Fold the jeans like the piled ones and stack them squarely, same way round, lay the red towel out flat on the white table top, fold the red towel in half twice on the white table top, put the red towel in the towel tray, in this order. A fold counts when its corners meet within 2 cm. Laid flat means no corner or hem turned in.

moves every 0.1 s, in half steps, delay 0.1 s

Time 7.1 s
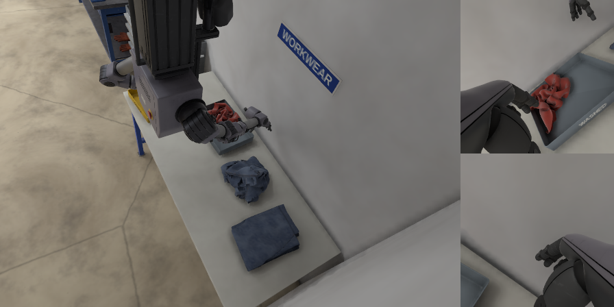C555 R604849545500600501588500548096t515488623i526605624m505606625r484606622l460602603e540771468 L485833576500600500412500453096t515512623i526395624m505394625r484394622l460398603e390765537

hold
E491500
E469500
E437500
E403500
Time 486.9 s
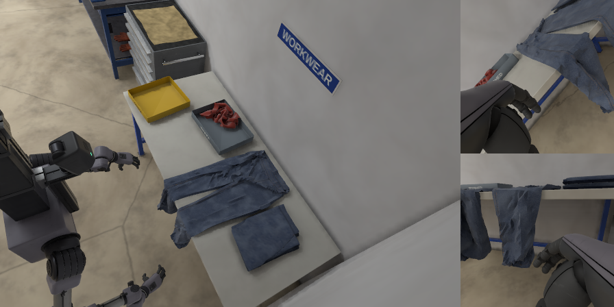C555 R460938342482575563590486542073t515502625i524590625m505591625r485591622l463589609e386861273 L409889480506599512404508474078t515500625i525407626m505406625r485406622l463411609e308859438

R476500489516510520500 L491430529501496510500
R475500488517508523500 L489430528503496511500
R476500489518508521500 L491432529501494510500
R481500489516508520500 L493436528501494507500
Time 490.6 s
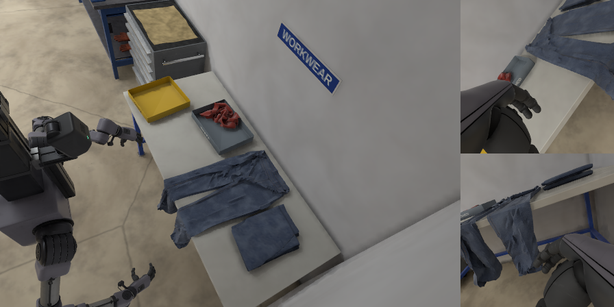C555 R446924344483557580598500521073t515502625i524590625m505591625r485591622l463589609e374843280 L416854499496599515402499480078t515500625i525407626m505406625r485406622l463411609e313818492

B512546453
B513550448
B514555444
B516558440
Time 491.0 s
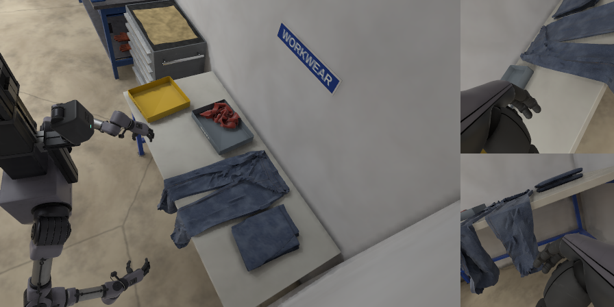C555 R439924352493557582600500508073t515502625i524590625m505591625r485591622l463589609e362843294 L429854509498599515400499493078t515500625i525407626m505406625r485406622l463411609e324818512

B517562436
B518564433
B519566431
B520569428
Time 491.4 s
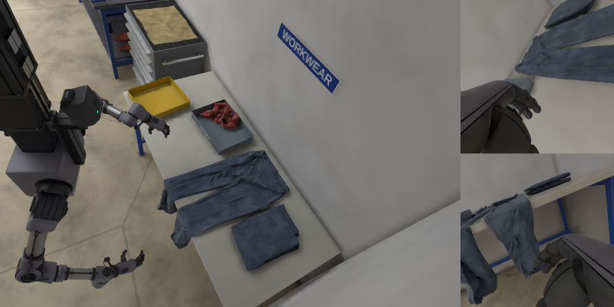C555 R431924364509557582599500489073t515502625i524590625m505591625r485591622l463589609e345843321 L451854521501599515401499512078t515500625i525407626m505406625r485406622l463411609e348819543

B520572425
B521574423
B521574423
B521575423
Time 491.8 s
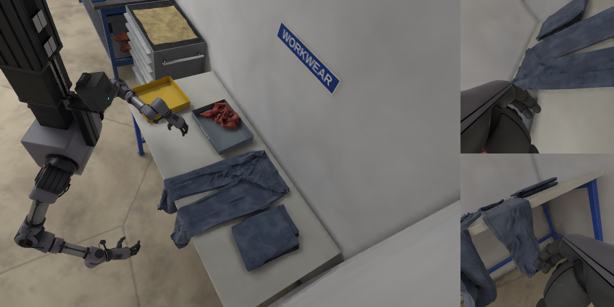C555 R425924380526557578595500468073t515502625i524590625m505591625r485591622l463589609e332843356 L479854528504599515406499533078t515500625i525407626m505406625r485406622l463411609e382819572

B521573424
B521573424
B521572424
B520571427
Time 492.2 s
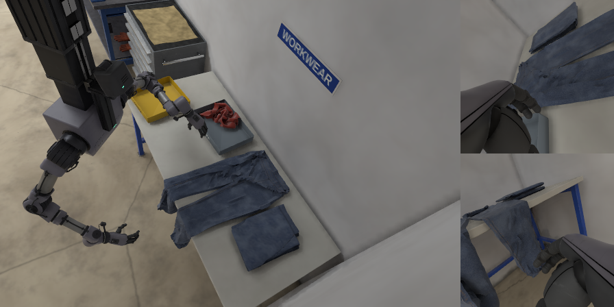C555 R423924397543557570585500448073t515502625i524590625m505591625r485591622l463589609e326843395 L508854530507599514415499553078t515500625i525407626m505406625r485406622l463411609e423819594

B519568429
B518565433
B518563433
B516559439
